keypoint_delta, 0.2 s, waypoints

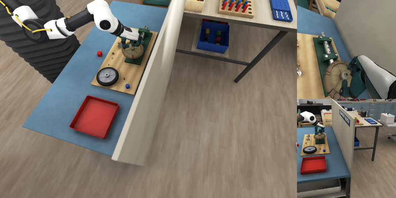R -99 537 599, 0 100 0, 91 0 40, 21, tips 17 22 106, 17 73 108, 6 43 74, -10 40 66, -21 39 59. Base. Camera 647, -2 89 45, 100 2 0

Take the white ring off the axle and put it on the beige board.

R499507500497500499505499503t500500500i500500500m500500500r500500500l500500500 B500500500
